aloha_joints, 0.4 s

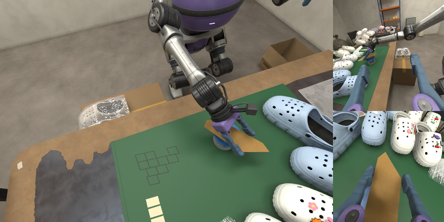R joints 54 16 -31 37 -114 43 -43, 774 -243 94, 66 41 -63, 53 -85 0, 67. L joints 15 23 -7 125 -91 72 -32, 417 93 314, 20 -96 -19, -97 -22 11, 100. Torso joints 155. Camera 872 -514 601, -50 13 -86, 34 94 -5
[0.255, 0.410, -0.117, 2.176, -1.582, 1.258, -0.557, 1.00, 0.947, 0.284, -0.540, 0.653, -1.994, 0.752, -0.744, 0.67, 0.155]

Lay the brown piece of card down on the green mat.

[0.255, 0.410, -0.117, 2.177, -1.583, 1.258, -0.556, 1.00, 0.947, 0.312, -0.536, 0.680, -1.984, 0.779, -0.741, 0.64, 0.155]
